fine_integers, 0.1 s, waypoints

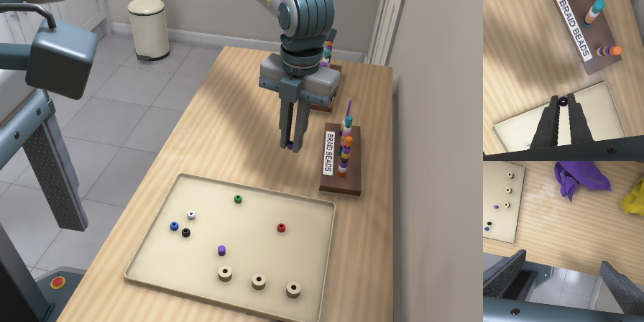R 479 -312 369, 0 0 -100, 0 -100 0, 128. L 649 186 127, -1 0 -100, 95 -32 -1, 15. Base. Camera 669 -450 655, -13 72 -68, 98 18 0
47917,-31194,36898,-31408,-3,26,12800,64882,18635,12709,-25545,-18244,82,1475,0,0,0

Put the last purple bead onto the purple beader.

47921,-31174,36895,-31418,0,16,12800,69509,26017,14706,-25643,-18048,-20,0,28,-23,-5
